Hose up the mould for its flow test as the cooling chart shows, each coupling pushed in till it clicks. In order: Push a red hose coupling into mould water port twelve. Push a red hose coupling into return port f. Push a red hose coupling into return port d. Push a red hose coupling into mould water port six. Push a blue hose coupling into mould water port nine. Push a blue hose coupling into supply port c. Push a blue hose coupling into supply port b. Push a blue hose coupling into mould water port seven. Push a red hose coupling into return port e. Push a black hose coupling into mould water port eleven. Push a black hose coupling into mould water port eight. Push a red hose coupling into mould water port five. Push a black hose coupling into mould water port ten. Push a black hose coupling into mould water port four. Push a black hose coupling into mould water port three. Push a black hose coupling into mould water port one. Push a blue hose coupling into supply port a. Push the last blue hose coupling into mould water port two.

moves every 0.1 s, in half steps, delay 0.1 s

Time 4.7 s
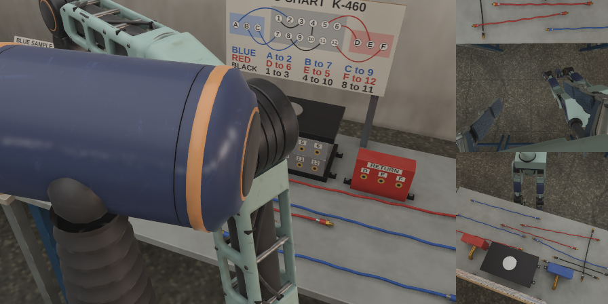C537 R442622401500600501599500488138e502561337

hold
B502502499
B506506495
B511512491
B517517486
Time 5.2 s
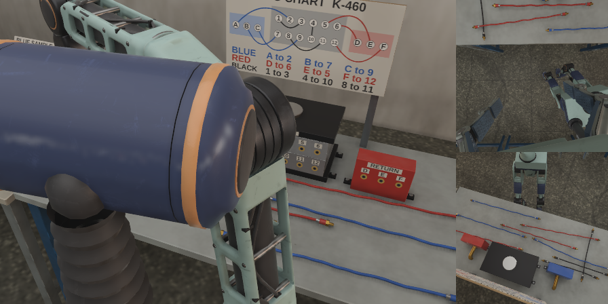C537 R441622404500600501599500487138e500561340

B523522482
B528527478
B531531476
B533533474
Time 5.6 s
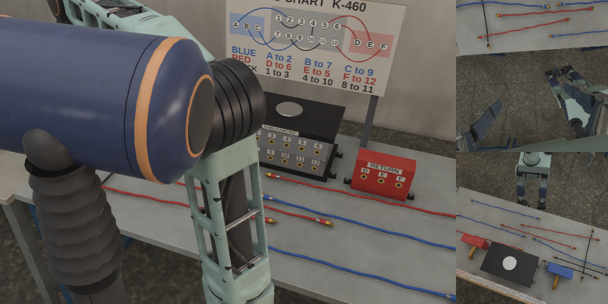C537 R437622422500600501598500480138e492561354

B534533473
B535534472
B535534473
B534533474
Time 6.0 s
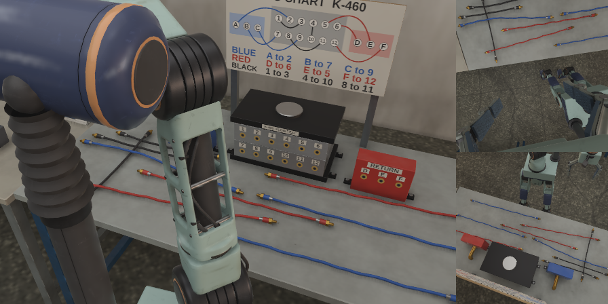C537 R433622445500600501596500472138e482561372

B531530475
B528527478
B524523481
B519519485
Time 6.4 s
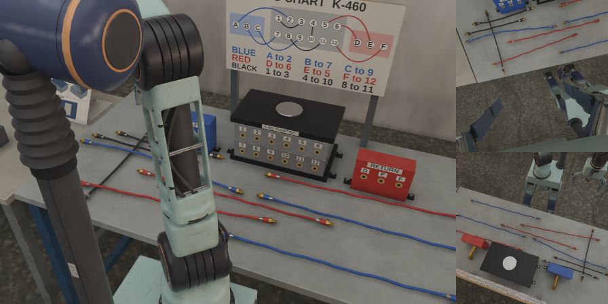C537 R432623464501600501594500466138e476561388

B513513489
B507508494
hold
hold
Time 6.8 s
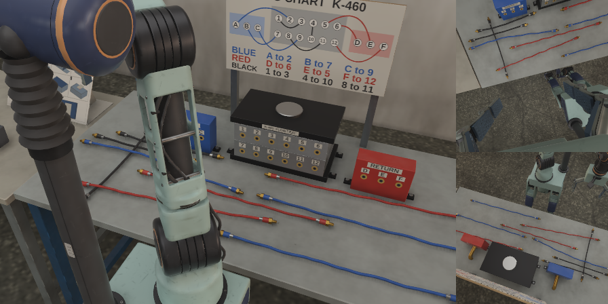C537 R431623470501600501593500464138e474561393

hold
hold
hold
hold
R500502500e500492500
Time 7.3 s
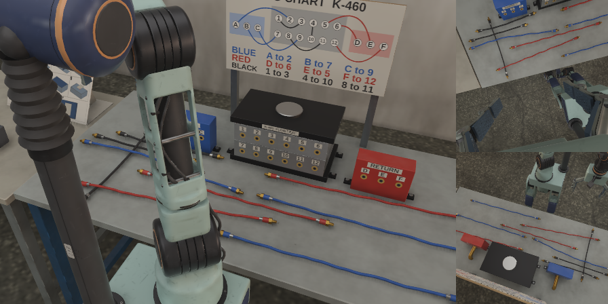C537 R431622469501600501593500464138e474561393

Re501480497
Re501472497
R500500500e501470497
Re502472499
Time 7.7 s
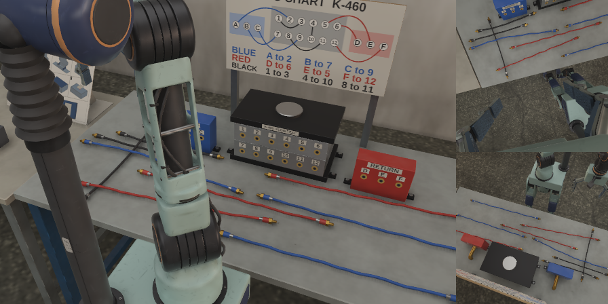C537 R431623470501600501593500464138e474556393

R500498500
Re499490498
hold
hold
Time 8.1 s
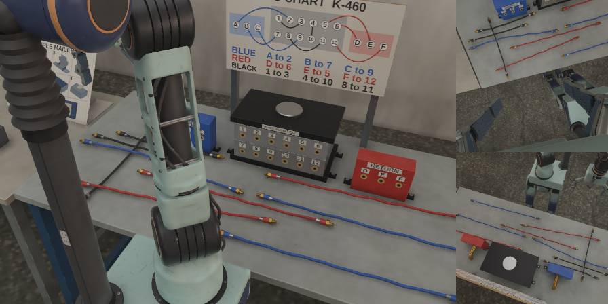C537 R431622470501600501593500464138e474553393

hold
R500500500
R501502502500500500460
R504514512502508499460
R509532527502518499460
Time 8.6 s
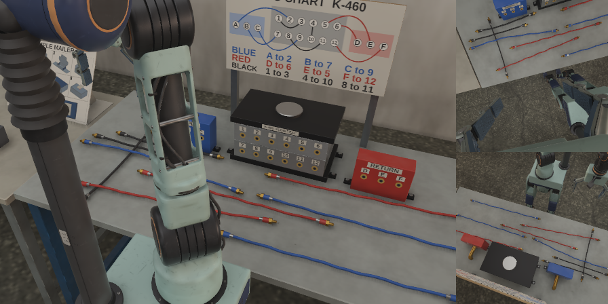C537 R432624471501600502592500461127e474553393

R517554545504530498460
R526570559507540496460
R529584566507546496460
R531590569509550495460
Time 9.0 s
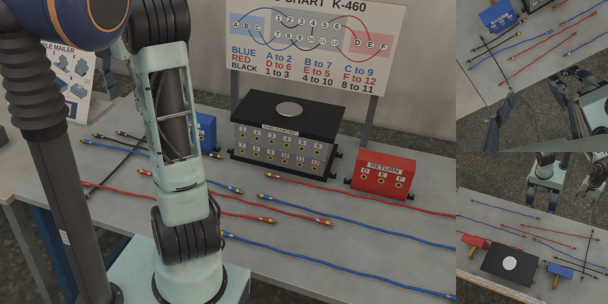C537 R437638482504600504578500438070e471555401

R536594574508552494461
R537592576507552492500
R534588575507552492500
R533590573507552492500
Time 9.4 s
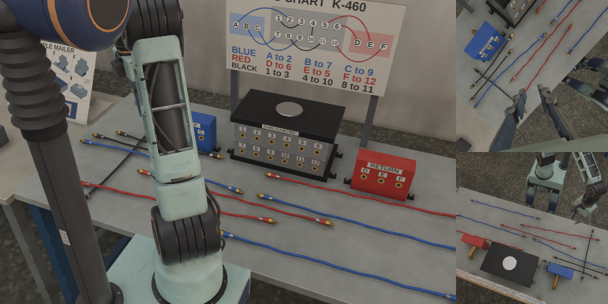C537 R444658498512599505548499412031e466561417

R534592575505552493500
R538598577504554491500
R537600580504554491500
R533598582504552491500
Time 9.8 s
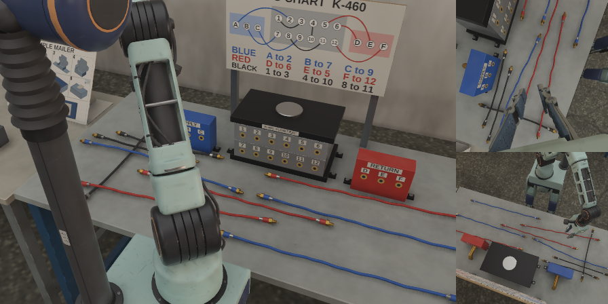C537 R452679515520598500510499400031e460575436

R533592577503550492500
R534594575503548492500
R536594574503540492500
R535590568502532495500
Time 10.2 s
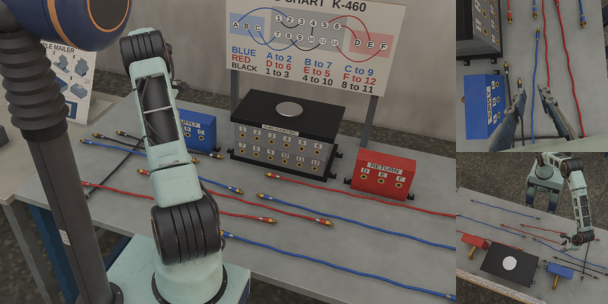C537 R460700531525597493475499403031e456600455

R530572554501524497500
R520548539501516497500
R508522520502508499500
R504508507
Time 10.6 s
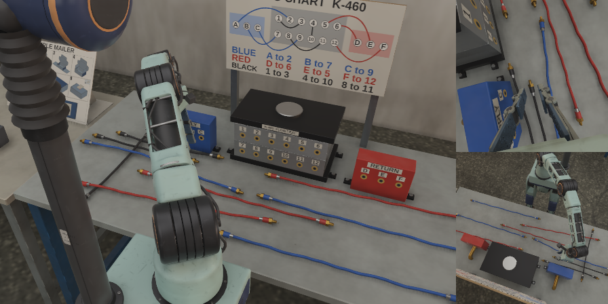C537 R464711540526596489462499407031e459619464

R501500502
hold
hold
hold
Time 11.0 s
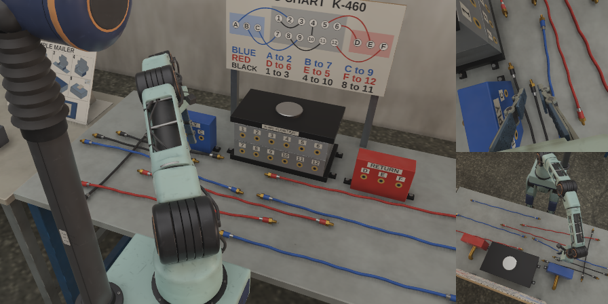C537 R464711540525596489462500407031e459618464

R498520501
R495542503499498498500
R493560504
R491562505
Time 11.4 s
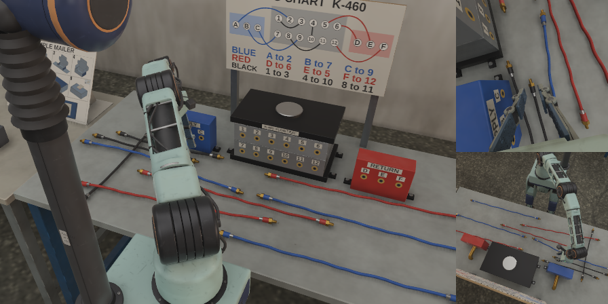C537 R463719541526596489463499407031e458624465

R495554503
R497536504502500499500
R499516503
hold
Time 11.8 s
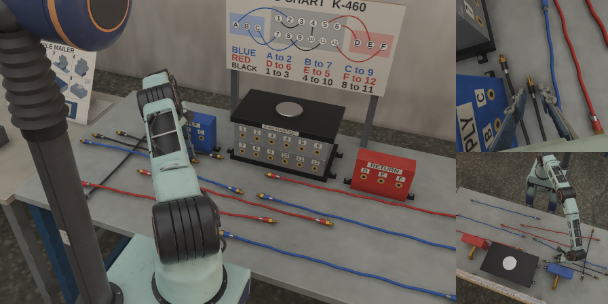C537 R463727541527596489463500407031e458631466

hold
hold
R498502501500500500469
hold
hold
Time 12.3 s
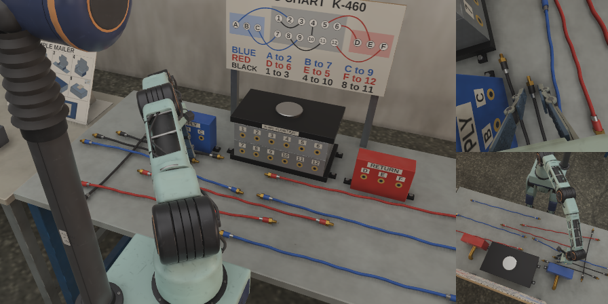C537 R463727541527596489463500407030e458631466

R501502502
hold
hold
hold
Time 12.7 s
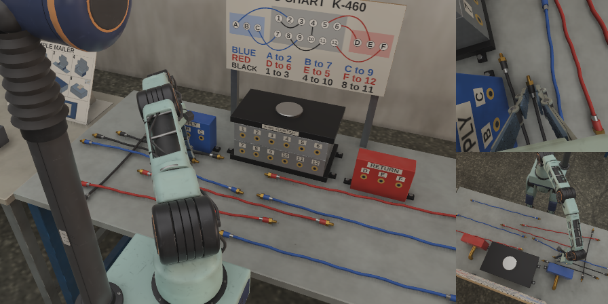C537 R462727541527596489463500407018e458631466

hold
R481496507
R459492517
R450494517
R466498508e504604500
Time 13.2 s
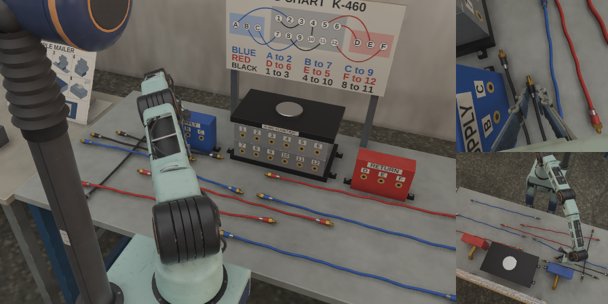C537 R457726544527596490463500407018e457643466

R488500502e508562498
hold
hold
hold
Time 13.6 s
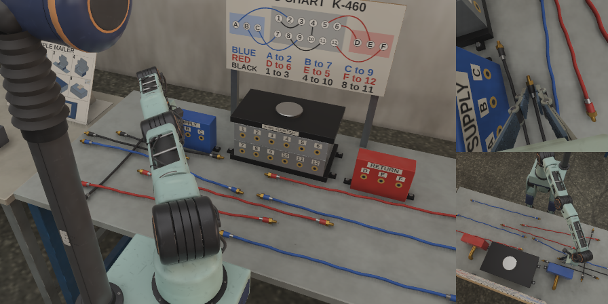C537 R454726544527596490463500407018e458651466

R487498505501492506500e491446500
R475498508504486512500
R464494509506482515500
R463496512506482515500
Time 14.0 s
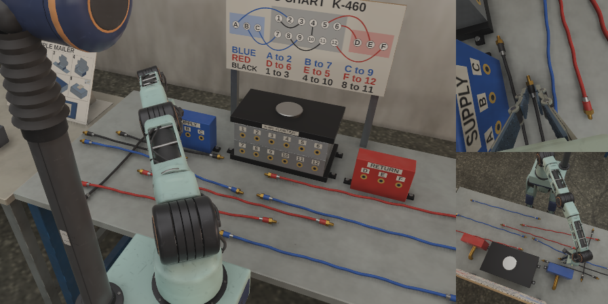C537 R451726545522597492469500405018e456639466

R464494514504482516500
R464496514503482519500
R469496514504484516500
R476496510503486514500
